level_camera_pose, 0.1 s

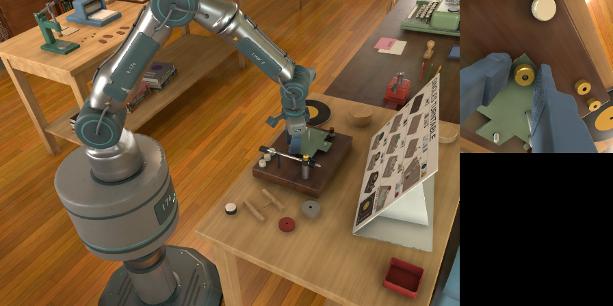R 113 803 1009, -2 97 23, -9 -23 97, 28. Base. Camera 876, -7 63 77, 99 10 0
R528701502498597523491477597028 B500500500

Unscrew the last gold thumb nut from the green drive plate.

R529701502511597522542476588029
